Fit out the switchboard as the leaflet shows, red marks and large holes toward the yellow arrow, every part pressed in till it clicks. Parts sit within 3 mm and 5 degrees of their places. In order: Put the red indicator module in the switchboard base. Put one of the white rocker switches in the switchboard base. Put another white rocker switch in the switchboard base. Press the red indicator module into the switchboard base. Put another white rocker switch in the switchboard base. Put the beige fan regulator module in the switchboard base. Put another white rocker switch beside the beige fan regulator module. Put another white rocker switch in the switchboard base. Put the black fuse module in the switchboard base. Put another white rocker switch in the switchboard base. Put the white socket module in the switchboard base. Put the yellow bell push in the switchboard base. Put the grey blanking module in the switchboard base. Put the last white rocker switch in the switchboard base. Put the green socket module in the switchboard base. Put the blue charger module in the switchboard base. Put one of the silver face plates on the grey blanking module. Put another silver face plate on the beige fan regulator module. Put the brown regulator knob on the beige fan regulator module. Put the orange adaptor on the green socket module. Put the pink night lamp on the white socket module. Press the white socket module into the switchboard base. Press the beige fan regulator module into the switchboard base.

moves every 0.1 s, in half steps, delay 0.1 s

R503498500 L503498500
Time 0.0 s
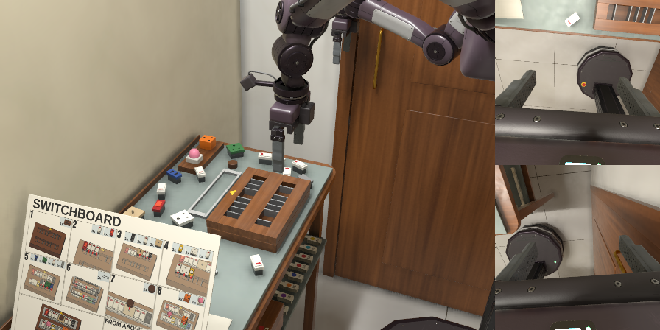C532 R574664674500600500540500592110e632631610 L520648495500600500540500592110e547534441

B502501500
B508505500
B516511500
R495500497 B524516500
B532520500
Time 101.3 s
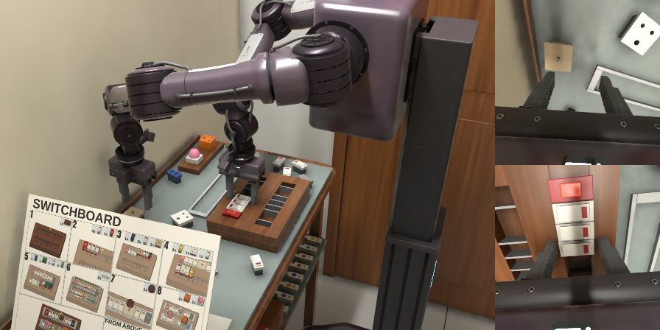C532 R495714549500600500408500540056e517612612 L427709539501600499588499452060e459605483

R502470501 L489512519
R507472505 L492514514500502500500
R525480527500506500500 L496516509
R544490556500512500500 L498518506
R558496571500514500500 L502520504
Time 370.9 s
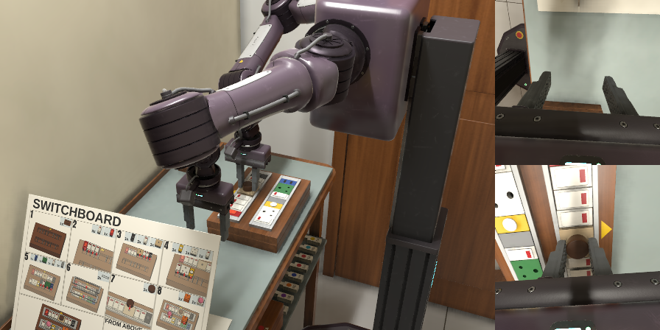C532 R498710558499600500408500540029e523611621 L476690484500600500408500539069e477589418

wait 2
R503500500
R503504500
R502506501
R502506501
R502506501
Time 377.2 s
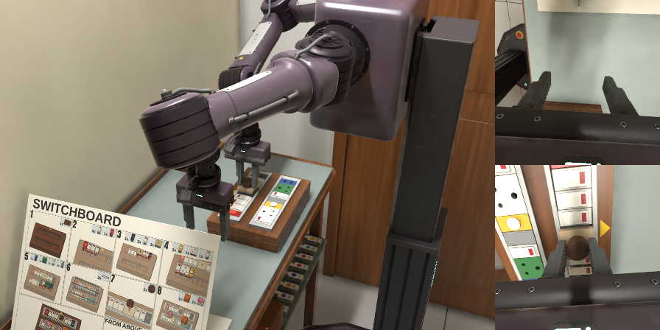C532 R498708557500600500408500540029e523610621 L476690484500600500408500539069e477589418

R503508502
R502510501
R502510501
hold
hold
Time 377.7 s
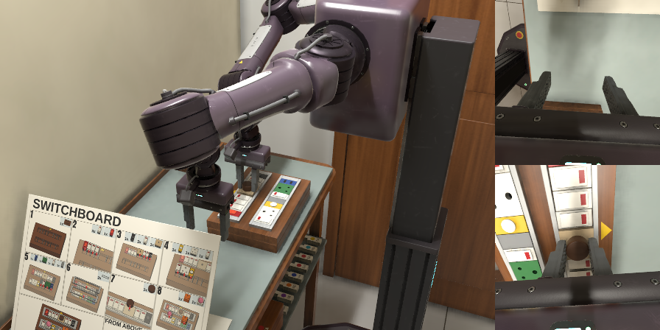C532 R498711558500600500408500540029e523612620 L476690484500600500408500539069e477589418

hold
R502502501
R502506501
R502506501
R502506501
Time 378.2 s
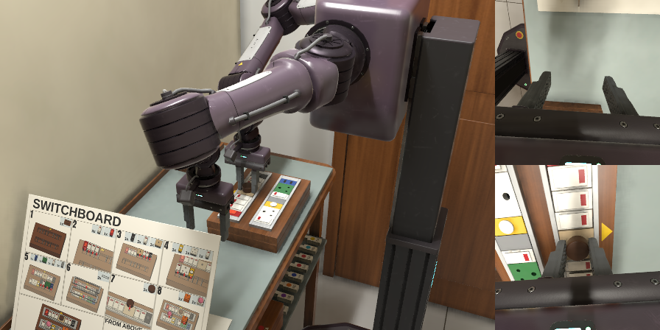C532 R498712558500600500408500540029e523612620 L476690484500600500408500539069e477589418

R503508500
R503510500
hold
hold
hold
hold
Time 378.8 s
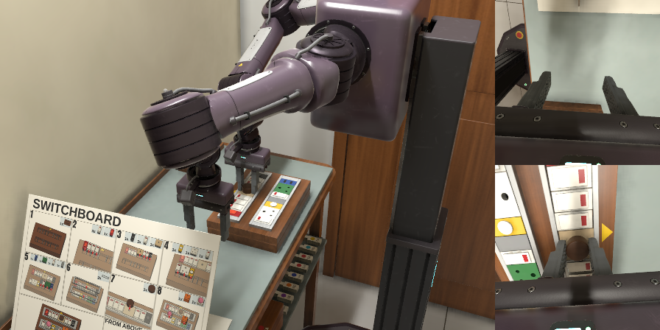C532 R498712558500600500408500540029e523612620 L477690484500600500408500539069e477589418

hold
R504512501
R504516501
R503518500
R503522500
R502524501
R502528501
hold
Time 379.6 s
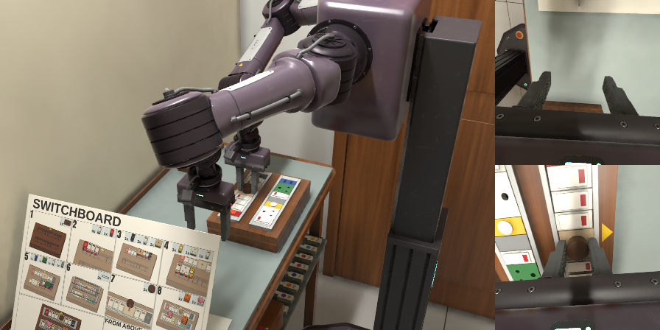C532 R498712558500600500408500540029e523613620 L477690484500600500408500539069e477589418

hold
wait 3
R503522502
R503516502e497502498
R504510501
R504506501500500500500
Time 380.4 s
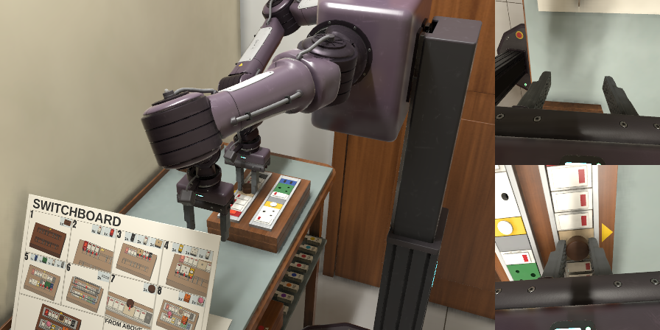C532 R498712558500600500408500540029e523612620 L476690484500600500408500539069e477590418

R503504500
R503502500
hold
hold
hold
R503500500
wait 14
R502498501
hold
hold
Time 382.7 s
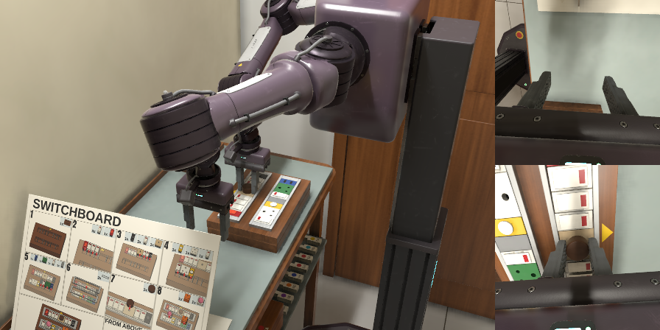C532 R498712558500600500408500540029e523612620 L476690484500600500408500539069e477590418

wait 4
R502498501
hold
hold
hold
R502490501
R502480501
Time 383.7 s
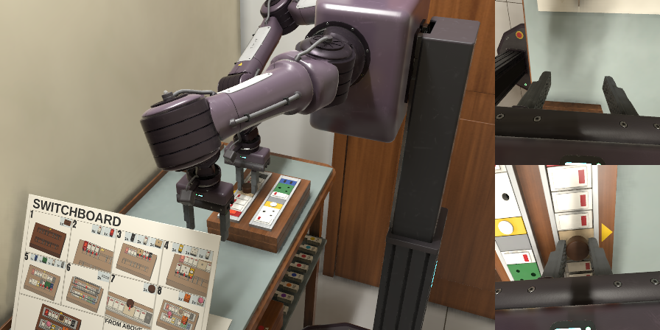C532 R498711558500600500408500540029e523611620 L476690484500600500408500539069e477590418

R503474502
R503474502
R504476501
R504478501
R502478501
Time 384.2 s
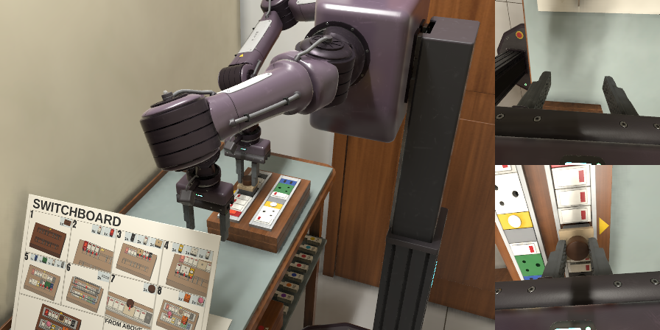C532 R498705558500600500408500540029e523608622 L476690484500600500408500539069e477590418

R501480498
R503488500
hold
hold
hold
R503506500
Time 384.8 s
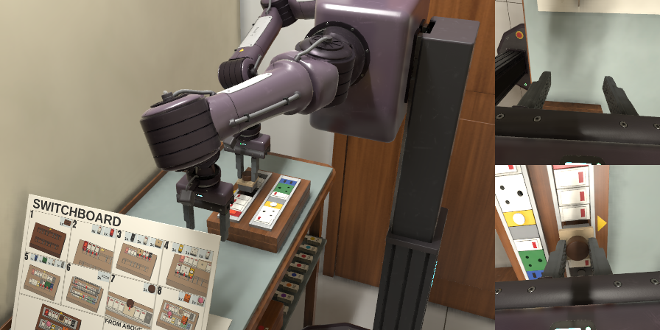C532 R498702558500600500408500540029e523607622 L476690484500600500408500539069e477590418

R503514500
R502518501
R500516503
R502510501
hold
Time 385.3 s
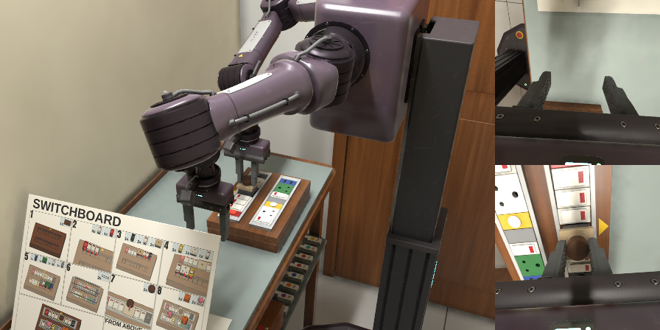C532 R498707558500600500408500540029e523609621 L476690484500600500408500539069e477590418

hold
hold
R502502501
R503508502
R504510501
R504510501
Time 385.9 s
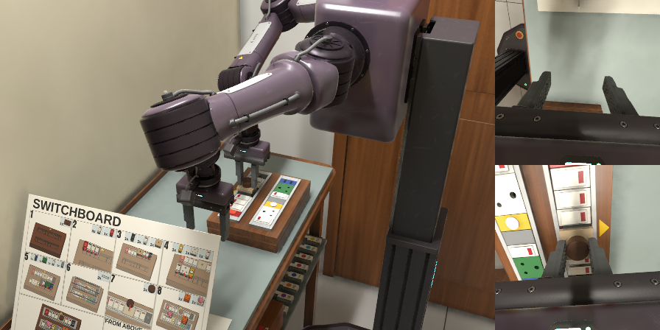C532 R498708558500600500408500540029e523610621 L476690484500600500408500539069e477590418

R503508500
R502508501
R502510501
R502508501
R502504501
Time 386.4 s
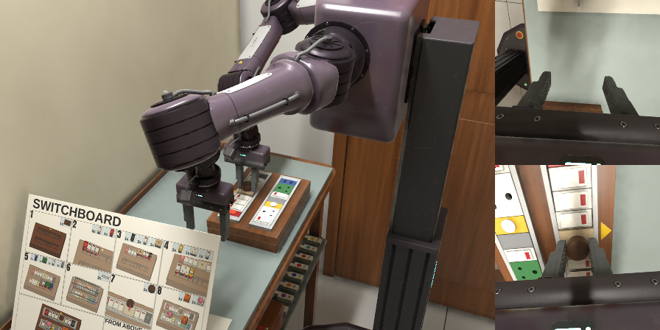C532 R498711558500600500408500540029e523612620 L476690484500600500408500539069e477590418

hold
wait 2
R504500501
hold
R504502501
hold
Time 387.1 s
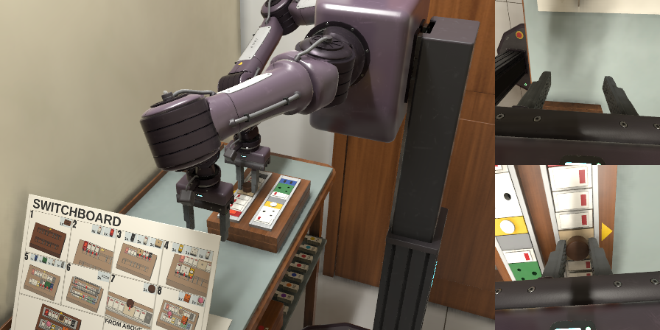C532 R498711558500600500408500540029e523612620 L476690484500600500408500539069e477590418

hold
R502500501
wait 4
R503500502
R503502502
hold
hold
hold
R503502500
hold
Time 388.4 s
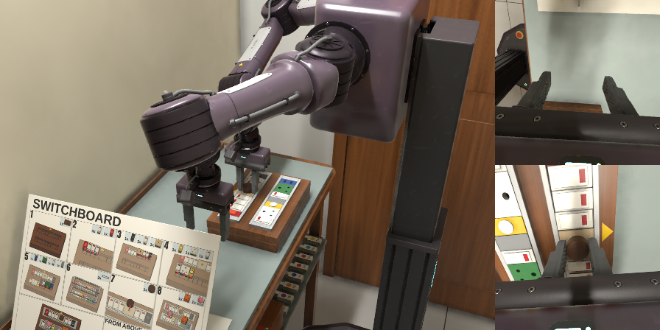C532 R498712558500600500408500540029e523612620 L476690484500600500408500539069e477590418

hold
hold
R502502501
R502504501
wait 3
R502506501
R502508501
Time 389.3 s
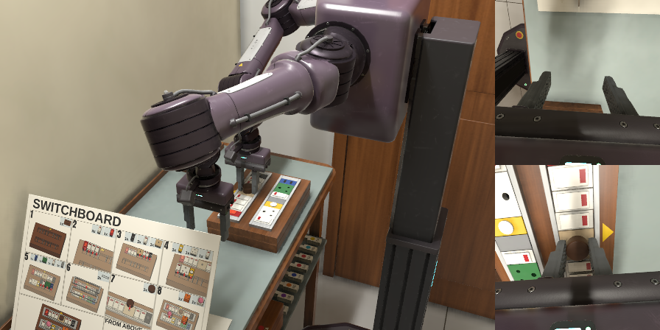C532 R498712558500600500408500540029e523613620 L476690484500600500408500539069e477590418

R502510501
R502514501
R503516500
R503520500e499504494
R502522501
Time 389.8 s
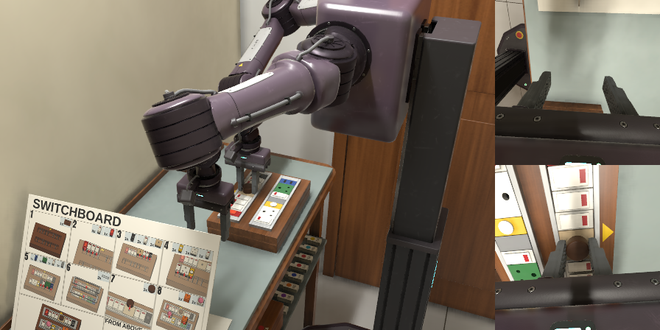C532 R498712558500600500408500540029e523612620 L477690484500600500408500539069e477590418

R502526501
hold
hold
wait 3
R502520501
R502514501
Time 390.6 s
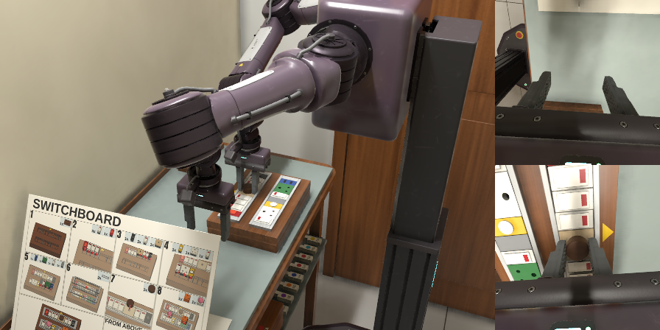C532 R498712558500600500408500540029e523612620 L477690484500600500408500539069e477589418

R502508501
R502504501500500500515
R502502501500500500504
hold
hold
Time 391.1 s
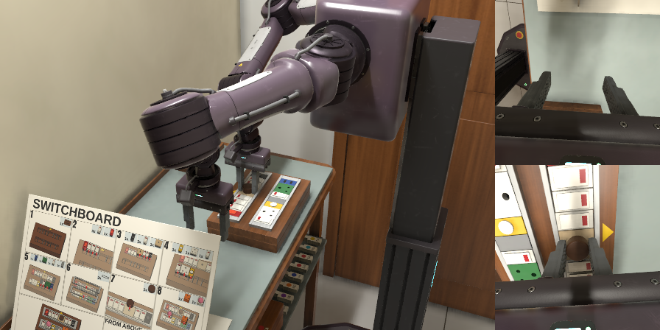C532 R498712558500600500408500540029e523612620 L476690484500600500408500539069e477589418

hold
hold
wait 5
R499506502
R499510502
R499514502
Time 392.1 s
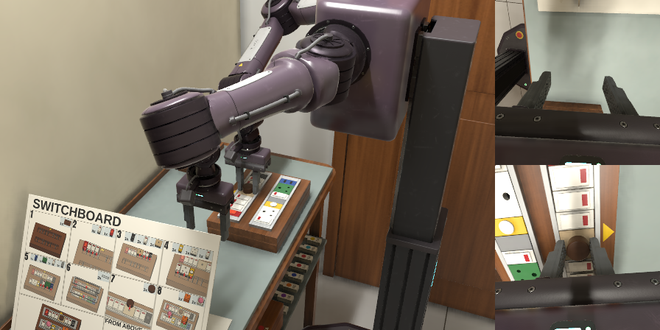C532 R498712558500600500408500540032e523612620 L477690484500600500408500539069e477589418

R499518502
R500522500
R502526501
R502528501
R502530501
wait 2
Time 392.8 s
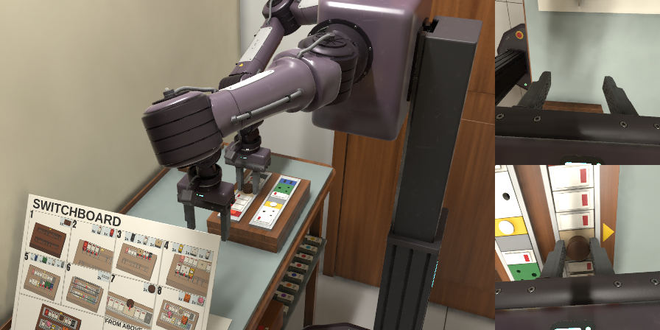C532 R498712558500600500408500540032e523612620 L477690484500600500408500539069e477589418

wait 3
R502524501
R502518501
R502512501
R502508501
R502504501
